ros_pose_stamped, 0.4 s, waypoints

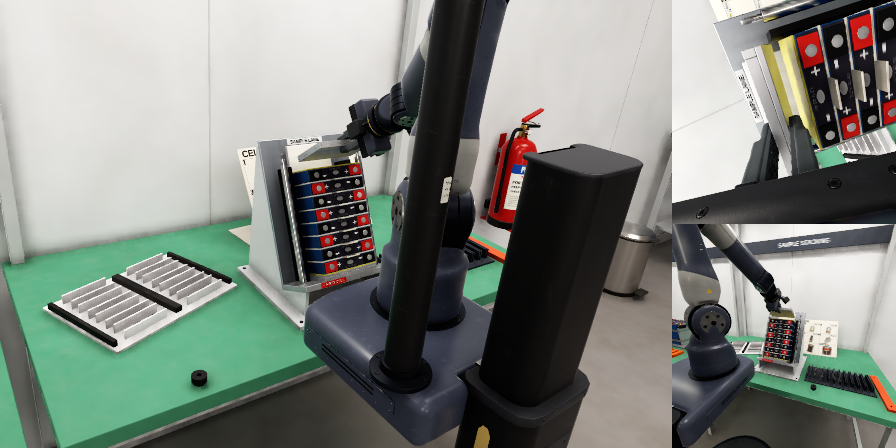R 432 -109 387, 82 -2 -57, -57 2 -82, 13. Base. Camera -484 636 704, 71 -58 -40, -60 -80 8
pose: {position: {x: 0.4317, y: -0.1092, z: 0.3869}, orientation: {x: -0.618, y: 0.635, z: -0.332, w: 0.324}}
gripper: {position: 0.0133}
base: {forward: 0.0000, left: 0.0000, turn_left: 0.000}

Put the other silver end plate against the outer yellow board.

pose: {position: {x: 0.4399, y: -0.1085, z: 0.3751}, orientation: {x: -0.617, y: 0.634, z: -0.333, w: 0.326}}
gripper: {position: 0.0002}
